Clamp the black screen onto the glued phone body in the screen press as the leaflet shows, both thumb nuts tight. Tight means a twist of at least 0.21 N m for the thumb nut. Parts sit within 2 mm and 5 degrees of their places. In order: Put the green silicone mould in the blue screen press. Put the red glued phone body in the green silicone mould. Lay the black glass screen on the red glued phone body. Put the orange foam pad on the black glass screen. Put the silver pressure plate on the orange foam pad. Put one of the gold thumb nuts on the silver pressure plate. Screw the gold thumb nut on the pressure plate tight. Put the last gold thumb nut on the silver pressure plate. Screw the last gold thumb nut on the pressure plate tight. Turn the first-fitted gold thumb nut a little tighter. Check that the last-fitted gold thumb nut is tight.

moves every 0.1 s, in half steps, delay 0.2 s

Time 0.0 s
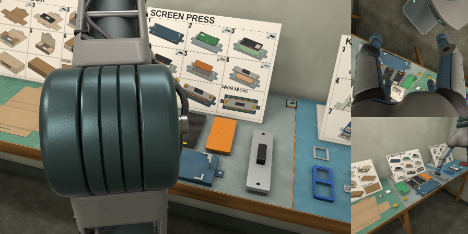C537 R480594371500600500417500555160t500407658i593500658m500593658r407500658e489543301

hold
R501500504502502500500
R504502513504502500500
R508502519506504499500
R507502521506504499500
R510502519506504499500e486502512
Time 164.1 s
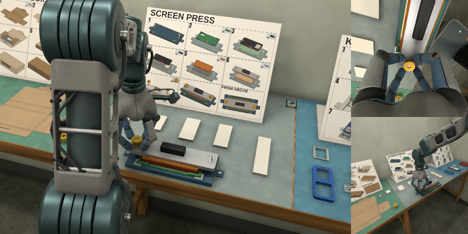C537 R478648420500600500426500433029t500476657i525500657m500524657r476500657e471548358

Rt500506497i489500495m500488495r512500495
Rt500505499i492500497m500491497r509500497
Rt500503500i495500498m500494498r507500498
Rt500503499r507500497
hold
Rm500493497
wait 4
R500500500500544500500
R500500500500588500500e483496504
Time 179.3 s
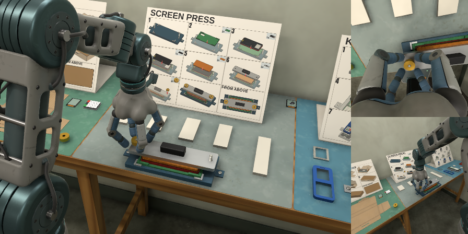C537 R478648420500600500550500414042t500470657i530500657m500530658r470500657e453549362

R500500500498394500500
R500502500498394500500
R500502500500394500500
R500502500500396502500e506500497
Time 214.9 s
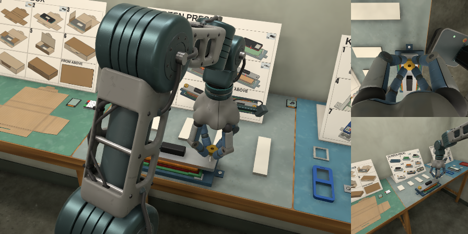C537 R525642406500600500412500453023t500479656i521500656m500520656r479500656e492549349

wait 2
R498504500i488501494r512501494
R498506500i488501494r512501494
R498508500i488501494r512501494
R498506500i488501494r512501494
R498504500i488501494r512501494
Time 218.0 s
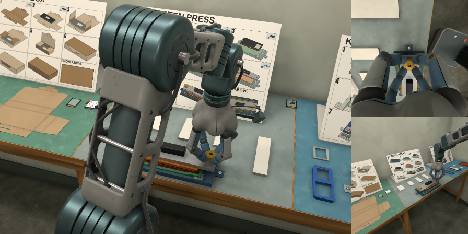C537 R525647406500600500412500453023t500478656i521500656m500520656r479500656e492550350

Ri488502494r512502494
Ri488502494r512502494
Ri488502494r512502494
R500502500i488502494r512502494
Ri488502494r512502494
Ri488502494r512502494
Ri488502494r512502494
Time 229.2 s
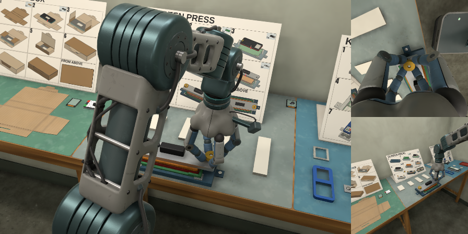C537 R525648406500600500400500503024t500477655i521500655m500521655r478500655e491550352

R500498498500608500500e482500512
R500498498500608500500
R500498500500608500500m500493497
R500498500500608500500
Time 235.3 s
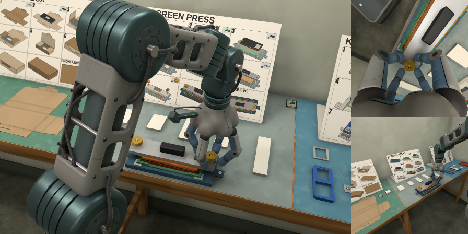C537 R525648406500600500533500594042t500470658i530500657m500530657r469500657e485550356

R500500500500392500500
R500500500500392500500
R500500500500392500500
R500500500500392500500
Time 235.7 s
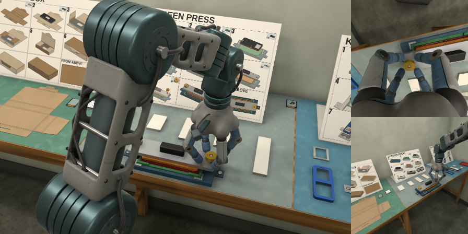C537 R525648406500600500454500589042t500470658i530500657m500530657r469500657e487550354

R500500502500392500500
R500500500500394500500
R498500500500394500500
R500500500500392500500
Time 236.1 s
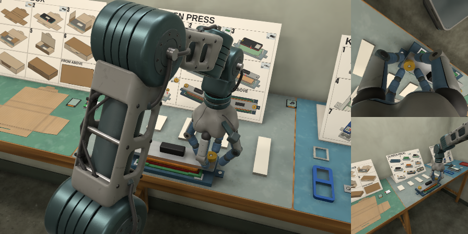C537 R525648406500600500402500519042t500470658i530500657m500530657r469500657e490550353

R500500500500400500500
R500500498500438500500
R500500500502476500500
hold
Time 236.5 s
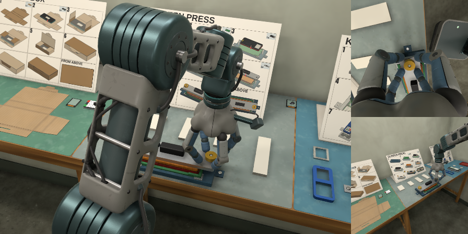C537 R525648406500600500410500457042t500470658i530500657m500530657r470500657e492550351

hold
Rt500507499i495500500m500495500r505500500
Rt500502500i499500500m500499500r501500500
Rt500505498i494500498m500494498r506500498
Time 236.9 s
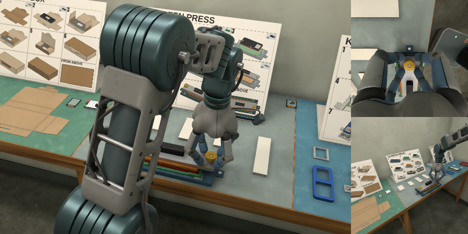C537 R525648406500600500412500452040t500471658i529500657m500530657r470500657e492550351

Rt500507497i489500496m500489496r511500496
Rt500508497i488500496m500488496r512500496
Rt500505498m500492497
Rt500501500i497500499m500498500r502500500
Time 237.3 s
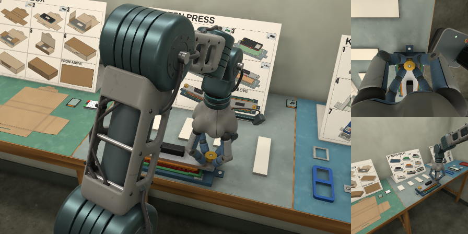C537 R525648406500600500412500453024t500478655i522500655m500521655r479500655e492550351

hold
Rr502500499
Rm500498499
Rt500502499i496500498
R500500500500508500500i495500498m500497498r503500498
R500500500500546500500
R500500500500586500500t500502499r504500499
R500500500500604500500t500503499i494500498m500496499r504500499
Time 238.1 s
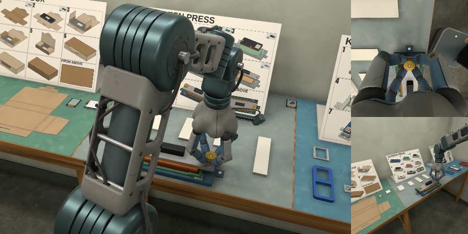C537 R525648406500600500409500458025t500478656i522500655m500521655r478500655e492550351

R500500500498608500500t500504499i493500497m500495498r506500498
R500500500498608500500
R500500500500608500500
R498500498500608500500
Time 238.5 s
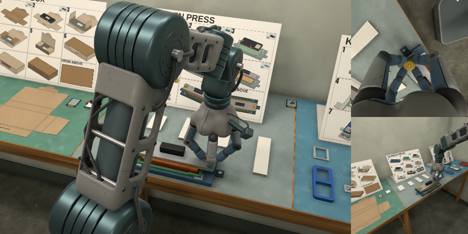C537 R525648407500600500406500533024t500478656i522500656m500521655r479500655e490550353

R498500498500608500500
R498500500500608500500
R498500498500608500500
R498500498500608502500e482502512
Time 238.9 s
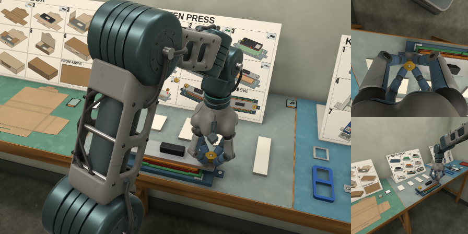C537 R525648407501600500458500591024t500478656i521500655m500521655r479500655e487549355

R498500498500608502500
R498500498500608500500
R498500498500606500500m500494498
R498500498500608500500
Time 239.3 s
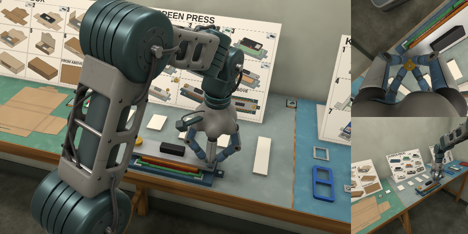C537 R525648406500600500537500593024t500478656i521500655m500521655r479500655e484550357

R498500498500608500500
R498500498500608500500
R498500500500608502500
R498500500500608502500
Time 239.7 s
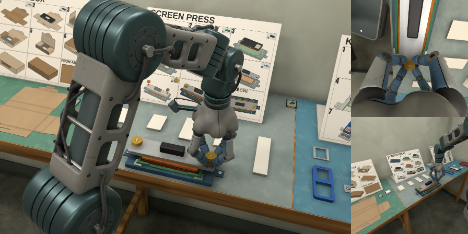C537 R525648406500600500592500538024t500479656i521500655m500521655r479500655e482550358

R498500498500608500500
R498498500500608500500
R498498500500608500500
R498500500500608500500
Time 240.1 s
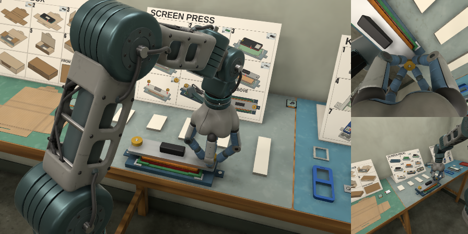C537 R525648406500600500591500459024t500479656i522500655m500521655r479500655e480551360

R498500500500608500500
R498500500500606500500
R498498500500600500500
R500498500500564500500m501494497
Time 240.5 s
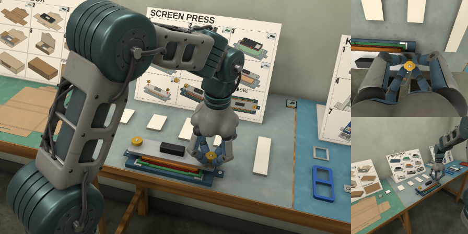C537 R525648406500600500534500406024t500478656i522500655m500521655r479500655e478552361

Rm501494497
Rm501494497
Rm501495497
hold
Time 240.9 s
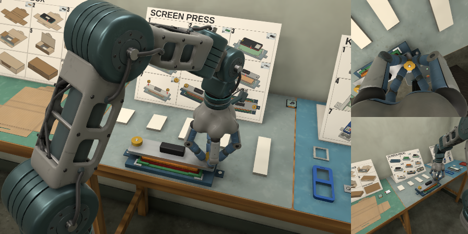C537 R525648406500600500497500400024t500478656i522500655m500521655r479500655e478552361

hold
Rt500502499i495500498m501496499r504500498
Rt500501500i497500499m501498500r502500499
Rt500501499m501498499
R498498500m501498499
Rm501498499
Rm501497499
Rt500501500i498500499m501499499r501500499
Rt500500501i499500500m500500499r499500500
Rt500498500i502500500m500502500r498500500
Rt500496500i504500500m500504500r496500500
hold
Rm500502500
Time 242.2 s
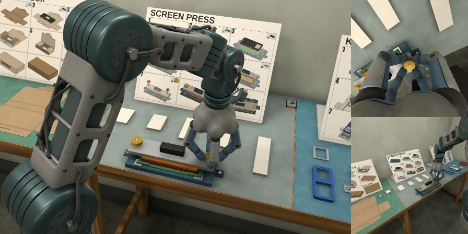C537 R525648406500600500497500400027t500476656i524500656m500523655r477500655e478552361

Rt500497500i503500500m500503501r497500501
Rt500497501i503500501m500503502r496500502
Rt500497501i503500501m500504502
Rr497500501
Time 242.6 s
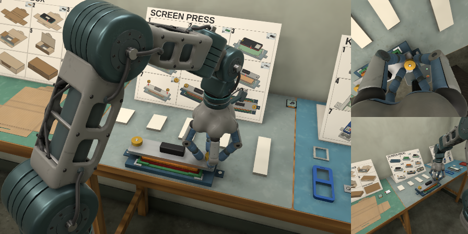C537 R525648406500600500497500400037t500471657i528500656m500528656r472500657e478552361

Ri502500501
hold
Rm500501500
R500500500500476500500
R500500500500434500500
R502500498500404500500t500499500
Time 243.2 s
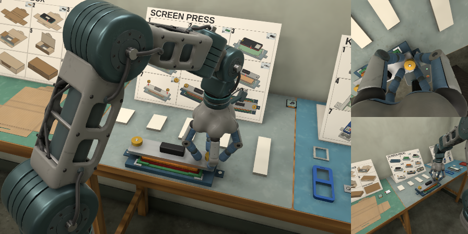C537 R525648406500600500504500400041t500470657i530500658m500530657r470500657e478552361

R502500500500394500500
R500500500500392500500
R500500500500392500500
R500498498500392500500
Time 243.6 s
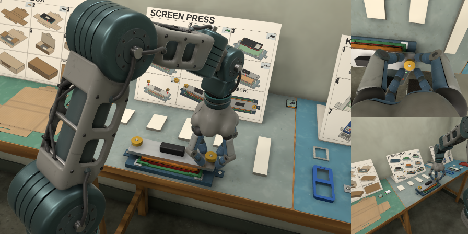C537 R525648406500600500571500430042t500469657i530500658m500530657r470500657e480551360

R500498500500392500500
R500500500500392500500
R500502500500392500500
R500500500500392500500
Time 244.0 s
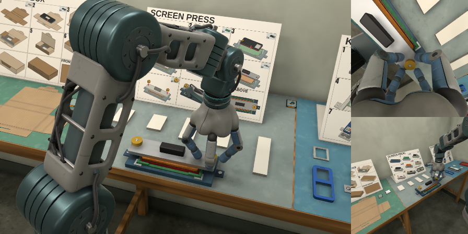C537 R525648406500600500600500503042t500469657i530500658m500530657r470500657e481550358

R498500500500392500500
R500500500500392500500
R500498500500394500500
R500498500498394500500
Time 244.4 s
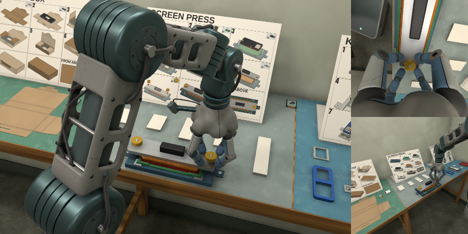C537 R525648406500600500567499574042t500469657i530500658m500530657r470500657e484550357

R500500500498392500500
R500500500500392500500
R500500498500392502500e507500495
R500500498500392500500
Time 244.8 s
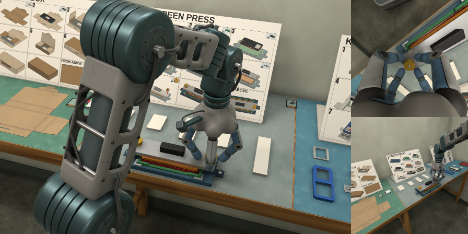C537 R525648406500600500493500600042t500469657i530500658m500530657r470500657e486549355

R500500502500392500500
R500500500500392500500
R500500500500394500500
R500502500500394500500
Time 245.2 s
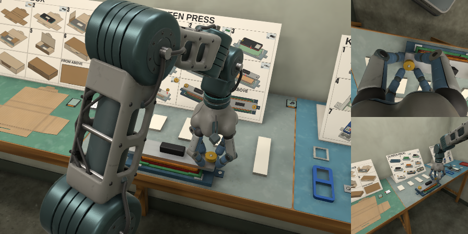C537 R525648406500600500423500564042t500469657i530500658m500530657r470500657e488549354

R500500500500392500500
R500500500500392500500
R500500500500392500500
R500500500500416500500
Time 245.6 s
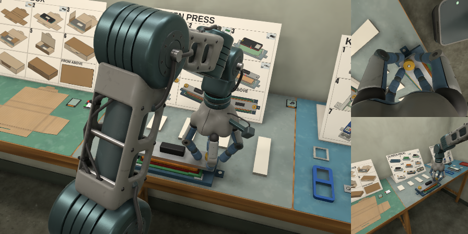C537 R525648406500600500401500489042t500469657i530500658m500530657r470500657e491550352

R500500500500460500500
hold
R500500500502500500500
hold
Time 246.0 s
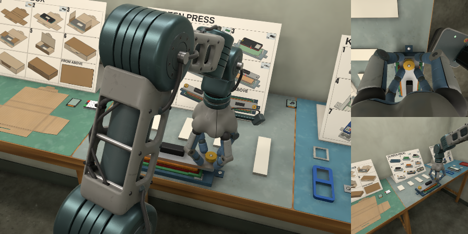C537 R525648406500600500412500453042t500469657i530500658m500530657r470500657e492550351

hold
Rt500511500i489500500m500489500r510500500
Rt500502500i495500499m500496499r504500499
Rt500503500i496500500m500497500r503500500
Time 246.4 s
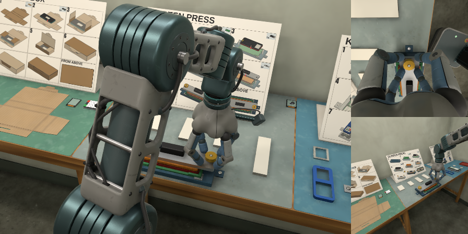C537 R525648406500600500412500453038t500471657i529500658m500529657r471500657e492550351

Rm500496500r504500500
Rt500499500m500497501r503500501
Rt500499500m500496500r504500500
Rt500501500i496500499m500499499r501500499
